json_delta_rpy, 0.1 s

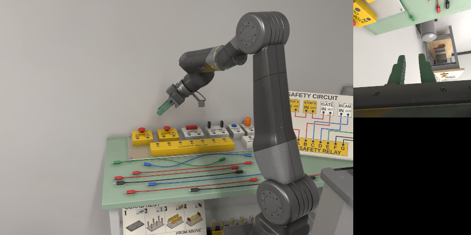R 581 266 1111, 22 66 -72, -96 29 -2, 22. Base. Camera -498 411 1575, 89 -17 -41, -18 -98 2

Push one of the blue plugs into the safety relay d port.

{"arm": {"position": {"x": 1.3, "y": 1.7, "z": -0.6}, "rotation": {"roll": 0.6, "pitch": 0.0, "yaw": -1.1}}}
